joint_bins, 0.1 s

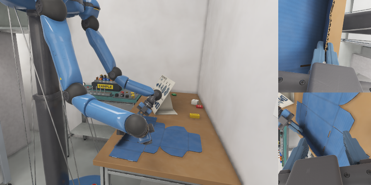R joints 27 13 73 53 -101 -39, 497 -232 123, 15 81 -57, 34 -59 -74, 72. L joints -8 22 52 25 -109 -84, 407 77 49, -60 -31 -73, -79 16 59, 7. Torso joints 843. Base. Camera 512 -944 507, -8 96 -25, 100 9 3

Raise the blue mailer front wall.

132 129 126 131 130 137 208 128 121 143 128 128 128 1 128 128 128 128
